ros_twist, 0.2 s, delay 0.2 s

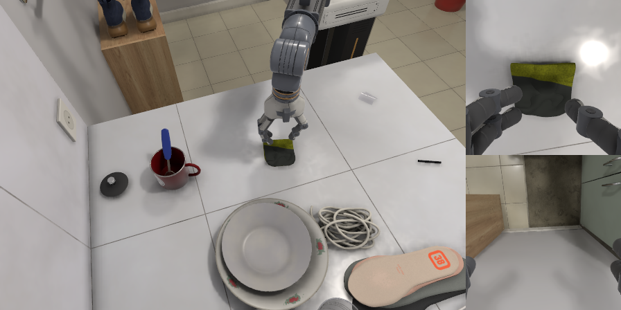R 668 46 257, 0 0 -100, 0 100 0, 126, tips 0 -75 146, 12 74 147, -12 74 147. L 376 629 72, 0 1 -100, -97 26 0, 41, tips 0 29 146, 12 -28 146, -12 -28 147. Camera 599 1068 696, -12 -56 -82, -96 29 -6

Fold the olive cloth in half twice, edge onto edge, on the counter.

right_twist: {linear: {x: 0.000, y: 0.000, z: 0.000}, angular: {x: 0.00, y: 0.00, z: 0.00}}
right_gripper: {position: 0.126}
right_thumb: {thumb_x: 0.000, thumb_y: 0.000, thumb_z: 0.000}
right_index: {index_x: 0.000, index_y: 0.000, index_z: 0.000}
right_middle: {middle_x: 0.000, middle_y: 0.000, middle_z: 0.000}
left_twist: {linear: {x: -0.003, y: 0.004, z: -0.065}, angular: {x: 0.00, y: 0.00, z: 0.00}}
left_gripper: {position: 0.041}
left_thumb: {thumb_x: 0.000, thumb_y: 0.000, thumb_z: 0.000}
left_index: {index_x: 0.000, index_y: 0.000, index_z: 0.000}
left_middle: {middle_x: 0.000, middle_y: 0.000, middle_z: 0.000}
